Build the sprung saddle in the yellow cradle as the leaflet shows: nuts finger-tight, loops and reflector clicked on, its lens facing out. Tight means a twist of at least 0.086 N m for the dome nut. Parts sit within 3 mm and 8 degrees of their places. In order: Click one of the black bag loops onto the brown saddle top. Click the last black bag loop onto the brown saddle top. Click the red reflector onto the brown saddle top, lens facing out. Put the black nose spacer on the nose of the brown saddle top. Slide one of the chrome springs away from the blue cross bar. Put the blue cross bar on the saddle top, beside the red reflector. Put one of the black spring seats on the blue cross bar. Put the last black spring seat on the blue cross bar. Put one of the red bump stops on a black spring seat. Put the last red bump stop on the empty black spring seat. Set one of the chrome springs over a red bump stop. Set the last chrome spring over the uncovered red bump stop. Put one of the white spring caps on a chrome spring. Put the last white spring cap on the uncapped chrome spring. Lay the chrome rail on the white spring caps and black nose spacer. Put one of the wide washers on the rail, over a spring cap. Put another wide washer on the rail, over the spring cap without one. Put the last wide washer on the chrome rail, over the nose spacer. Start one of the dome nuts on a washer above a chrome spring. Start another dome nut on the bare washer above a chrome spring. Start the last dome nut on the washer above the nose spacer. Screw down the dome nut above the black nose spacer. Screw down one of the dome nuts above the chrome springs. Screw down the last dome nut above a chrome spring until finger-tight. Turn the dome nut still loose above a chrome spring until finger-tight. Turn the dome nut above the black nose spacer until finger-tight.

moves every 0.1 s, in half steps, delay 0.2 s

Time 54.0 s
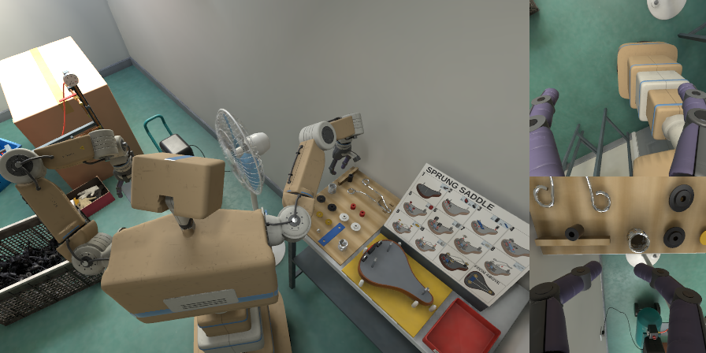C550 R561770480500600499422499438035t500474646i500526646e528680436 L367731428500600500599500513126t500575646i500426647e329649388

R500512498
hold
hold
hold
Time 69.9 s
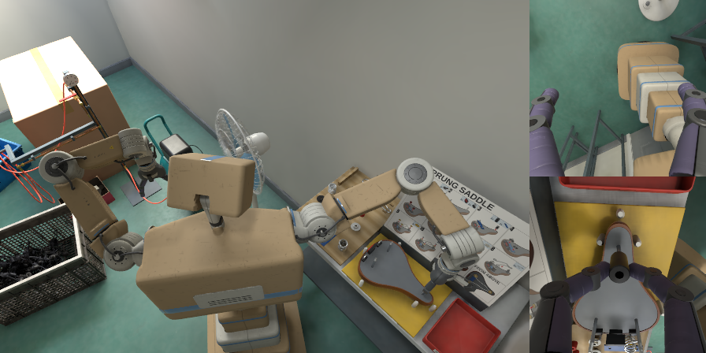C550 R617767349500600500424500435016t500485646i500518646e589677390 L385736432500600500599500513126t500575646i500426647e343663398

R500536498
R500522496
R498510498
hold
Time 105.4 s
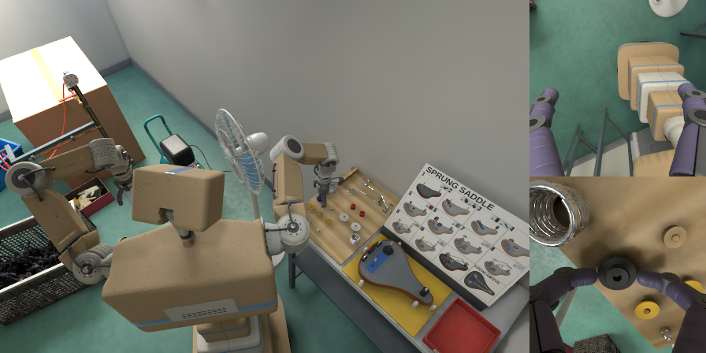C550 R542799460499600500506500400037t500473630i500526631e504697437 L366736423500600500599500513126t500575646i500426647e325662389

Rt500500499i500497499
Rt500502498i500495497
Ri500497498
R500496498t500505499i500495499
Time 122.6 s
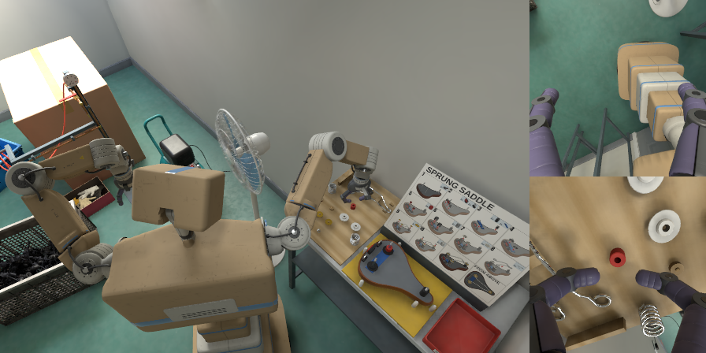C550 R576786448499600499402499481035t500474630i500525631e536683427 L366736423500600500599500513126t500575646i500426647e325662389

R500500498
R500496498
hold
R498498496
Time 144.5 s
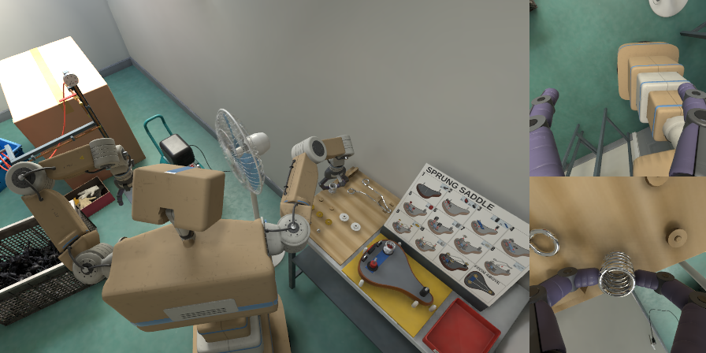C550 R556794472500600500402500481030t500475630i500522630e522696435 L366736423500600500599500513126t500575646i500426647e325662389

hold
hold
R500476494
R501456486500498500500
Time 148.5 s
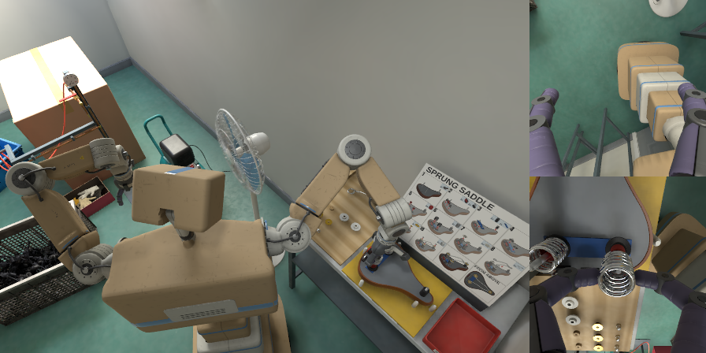C550 R579770375500600500424500435030t500475630i500522630e552673412 L366736423500600500599500513126t500575646i500426647e325662389

R498524498
R500514498
hold
R498498498
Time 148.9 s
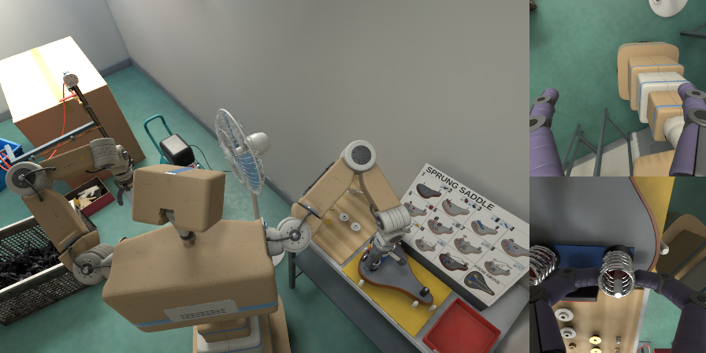C550 R579778375500600500424500435030t500475630i500522630e555678411 L366736423500600500599500513126t500575646i500426647e325662389

hold
hold
R498498496i500498500
Rt500501500i500499500
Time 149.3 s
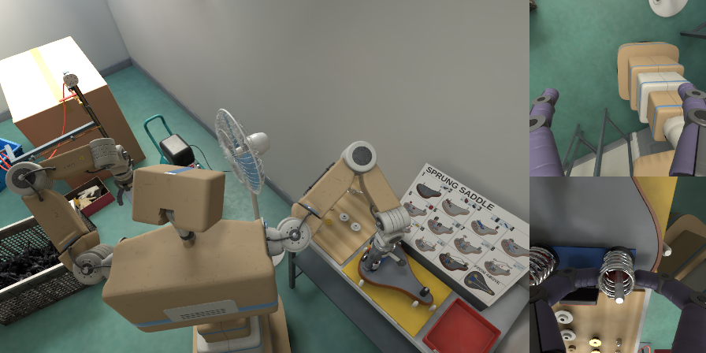C550 R579780375500600500424500435030t500475630i500522630e555678411 L366736423500600500599500513126t500575646i500426647e325662389

Rt500499500i500501500
Rt500496500i500503500
Rt500494500i500505500
Rt500494500i500507499
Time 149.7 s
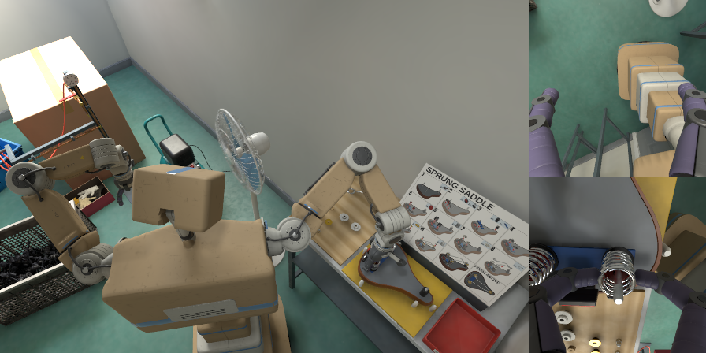C550 R579780375500600500424500435031t500475630i500523631e555679411 L366736423500600500599500513126t500575646i500426647e325662389

Rt500497500
Ri500503500
R500494498
R498476498
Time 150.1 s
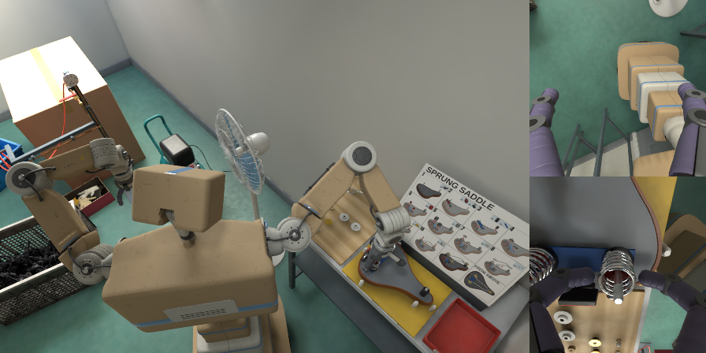C550 R579780375500600500424500435044t500469630i500529630e555679411 L366736423500600500599500513126t500575646i500426647e325662389

R498458502
R496456522
R493464549i500501500
R490490583
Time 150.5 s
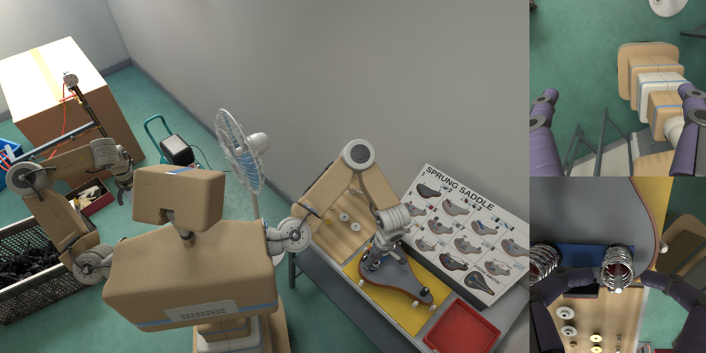C550 R579776375500600500424500435045t500469630i500530631e553676412 L366736423500600500599500513126t500575646i500426647e325662389

R486520609
R485534623
R485534623
R486534617
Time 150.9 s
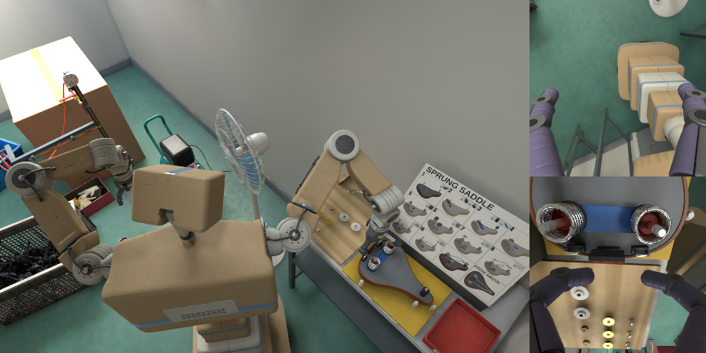C550 R577774392500600500424500435045t500469630i500531631e542674420 L366736423500600500599500513126t500575646i500426647e325662389

R487534601e468522524
R489540575e483524517
R493546543
R497540520
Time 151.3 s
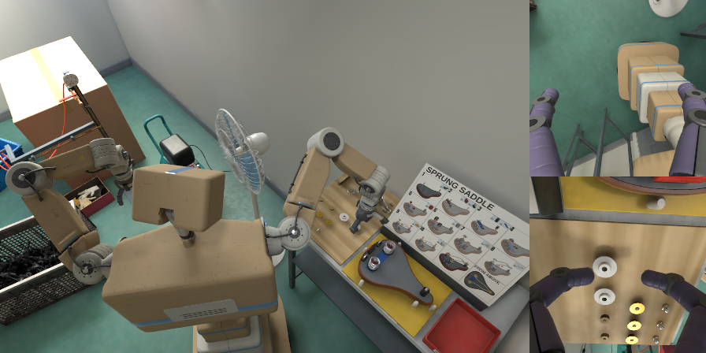C550 R575782417500600499424499435046t500469630i500531631e533679427 L366736423500600500599500513126t500575646i500426647e325662389

R498526504
R498512498
hold
hold
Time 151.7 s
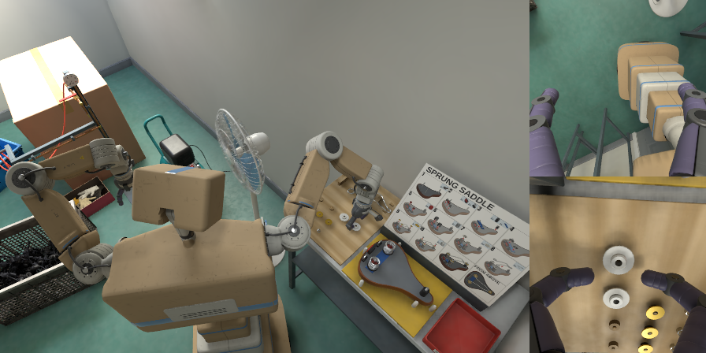C550 R574791423500600500424500435046t500469630i500531631e533685429 L366736423500600500599500513126t500575646i500426647e325662389

hold
R500512498
R500528498
R500530496
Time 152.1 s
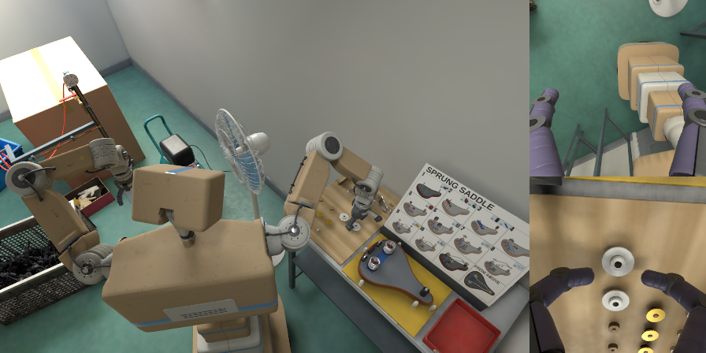C550 R574792423500600500424500435046t500469630i500531631e533686429 L366736423500600500599500513126t500575646i500426647e325662389

R500524496
R498512498
hold
hold
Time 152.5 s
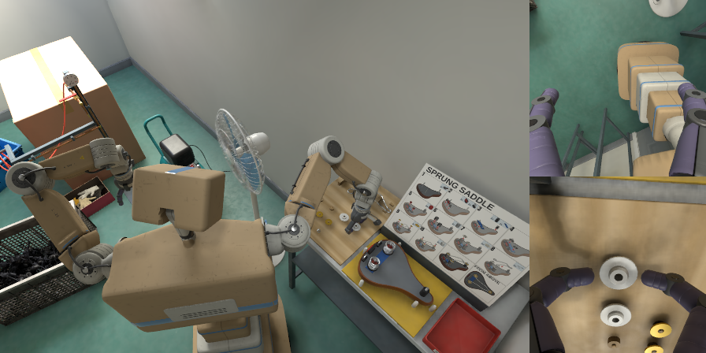C550 R574798423500600500424500435046t500469630i500531631e535690430 L366736423500600500599500513126t500575646i500426647e325662389

R498496498t500507500i500495500
hold
Ri500495500
Rt500503500i500495500
Rt500499499i500498499
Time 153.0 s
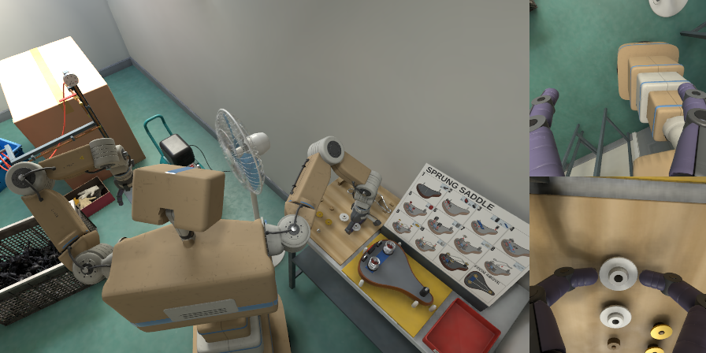C550 R574799423500600500424500435037t500474630i500528631e535691430 L366736423500600500599500513126t500575646i500426647e325662389

Rt500501499i500495498
hold
R498496498t500503499i500495498
R498494498i500496499
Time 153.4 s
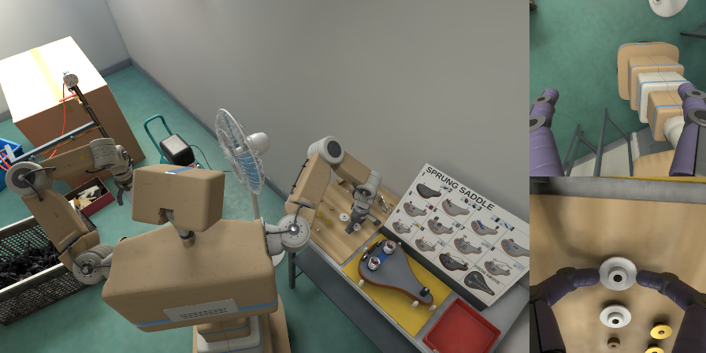C550 R574798423500600500424500435034t500474629i500525630e535691430 L366736423500600500599500513126t500575646i500426647e325662389

R498492498
R498490498t500504499i500494499
R498488498i500493498
R498486498t500505498i500492497
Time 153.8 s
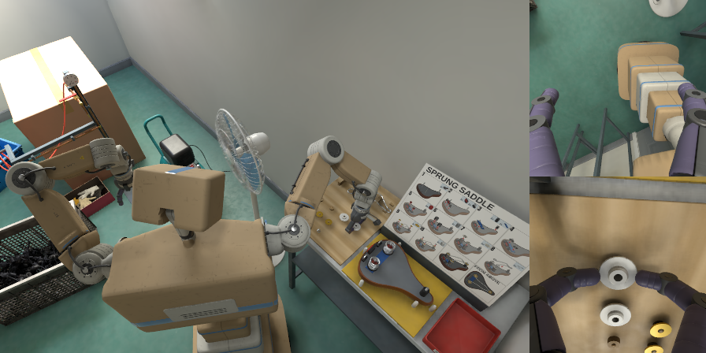C550 R574798423500600500424500435034t500475630i500525630e535690430 L366736423500600500599500513126t500575646i500426647e325662389

R498488498t500506498i500491497
Ri500490496
R500496496
hold
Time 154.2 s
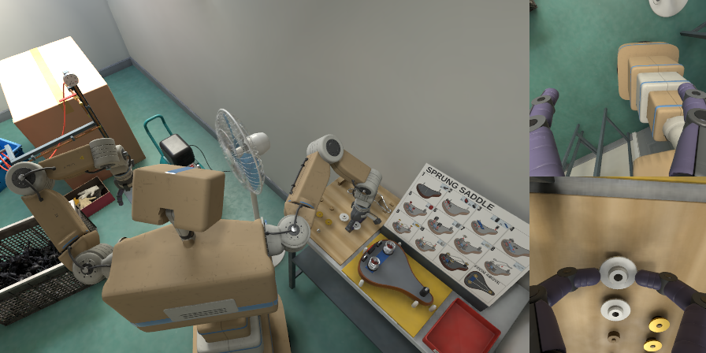C550 R574796423500600500424500435033t500475630i500525630e534689430 L366736423500600500599500513126t500575646i500426647e325662389

R500494496
R500478496
R501458492
R512442477
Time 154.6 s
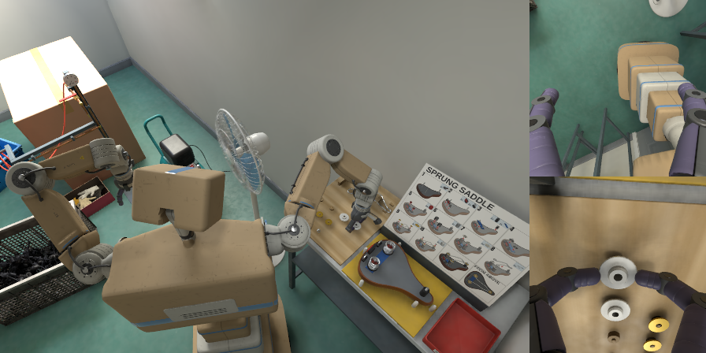C550 R574795423500600500424500435033t500475630i500525631e534689430 L366736423500600500599500513126t500575646i500426647e325662389

R523434460
R540430441
R549428426
R552426418
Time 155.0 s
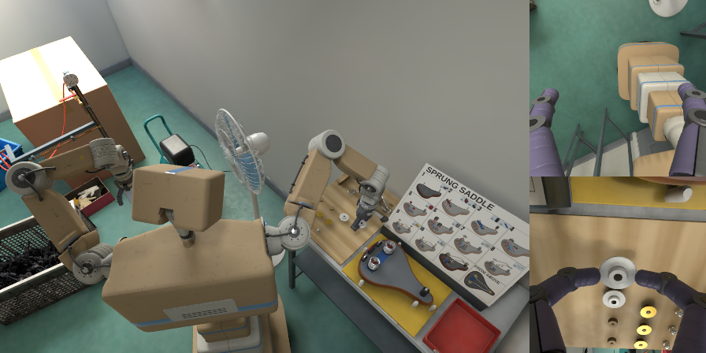C550 R578783417500600501424500435033t500475630i500525631e535682427 L366736423500600500599500513126t500575646i500426647e325662389

R552428418e541462453
R551432422e541466451
R545442429e537474455
R534472445
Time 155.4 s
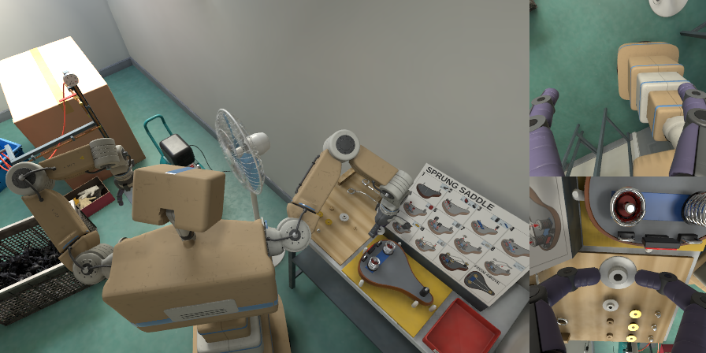C550 R589768401500600501424500435033t500475630i500525631e543673419 L366737423500600500599500513126t500575646i500426647e325662389

R525502460
R514516477
R503518492
R500510496
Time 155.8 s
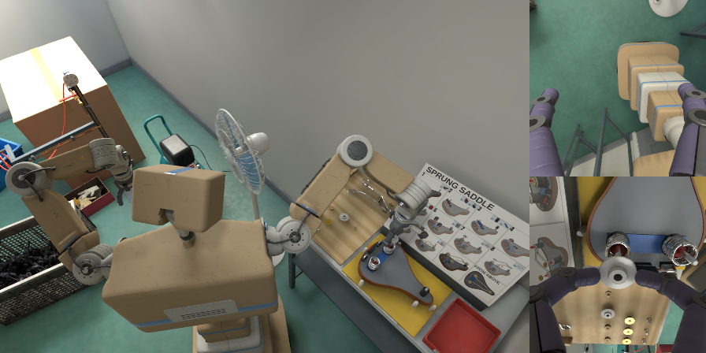C550 R596765390500600500424500435033t500475630i500525631e551671410 L366736423500600500599500513126t500575646i500426647e325662389

hold
R498496498500500498500
R498496498
hold
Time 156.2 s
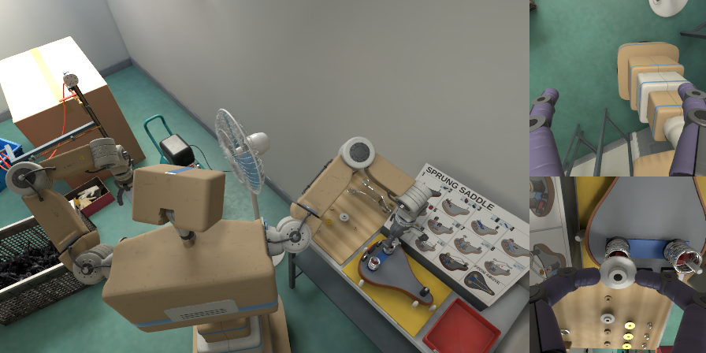C550 R597767390500600500424500435033t500475630i500525631e553673410 L366736423500600500599500513126t500575646i500426647e325662389

hold
R498498498
hold
R496502498
R496504498
R498506498
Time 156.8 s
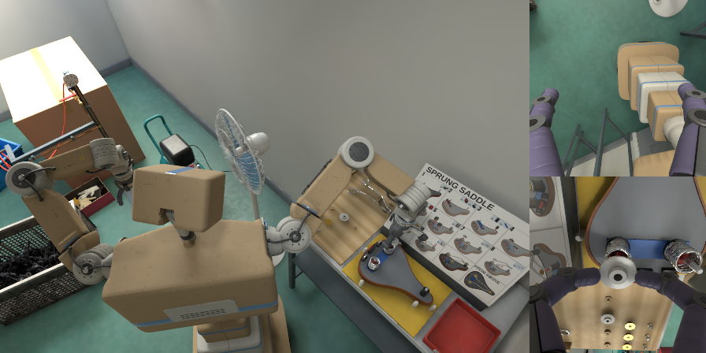C550 R597767390500600500424500435033t500475630i500525631e552673411 L366736423500600500599500513126t500575646i500426647e325662389

R500508498
R500516498
R498522498
R498522498
